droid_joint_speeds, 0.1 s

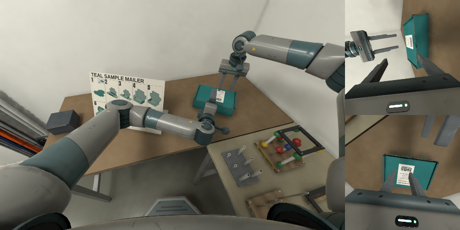R joints 95 44 -98 85 -90 84 64, 702 -328 164, 7 -3 -100, 39 92 0, 45. L joints 67 -2 -99 107 -12 -88 1, 607 -226 164, 90 -37 -23, -22 9 -97, 109. Torso joints 757. Base. Head -2 50. Camera 134 -5 627, 64 -2 -77, -4 -100 0

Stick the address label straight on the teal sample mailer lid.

[0.21, 0.30, 0.06, 0.31, 0.01, 0.17, 0.01, 0.51, 0.07, 0.04, 0.13, 0.24, 0.27, -0.16, -0.13, 0.13, 0.000, 0.000, 0.000, 0.00, 0.00, 0.00]
